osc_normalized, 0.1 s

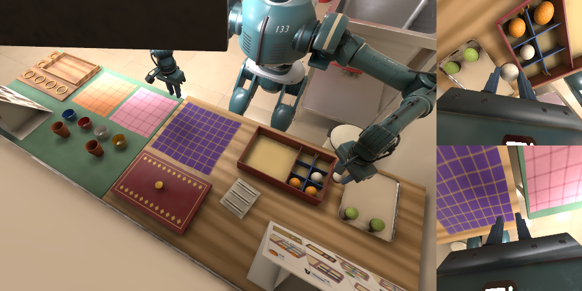R 382 -265 122, 0 0 -100, 0 -100 0, 26. L 412 432 105, 1 0 -100, -66 -75 -1, 36. Base. Camera 860 268 785, -44 -31 -85, -51 86 -5

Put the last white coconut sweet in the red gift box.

[0.000, 0.000, 0.000, 0.000, 0.000, 0.000, 0.52, -0.003, -0.162, -0.006, 0.000, 0.000, 0.000, 0.41, 0.000, 0.000, 0.000]
